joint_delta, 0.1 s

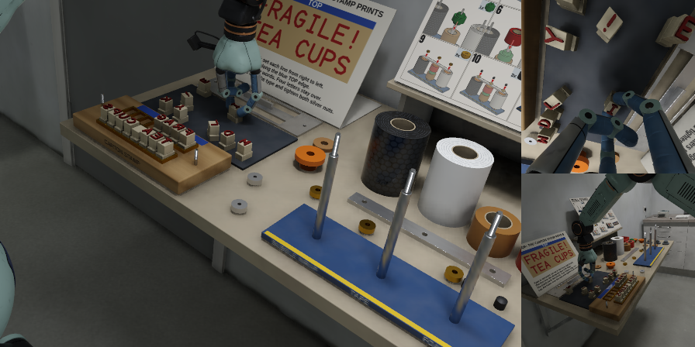R joints 0 37 83 0 50 7, 553 -2 37, 0 0 -100, 99 -13 0, 26, tips 0 28 102, 16 8 147, -16 8 147. Torso joints 230. Base. Camera -232 -695 589, 66 50 -56, 66 -74 11

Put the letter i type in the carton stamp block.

R496491513494499533485t500500500i490498496m510498496
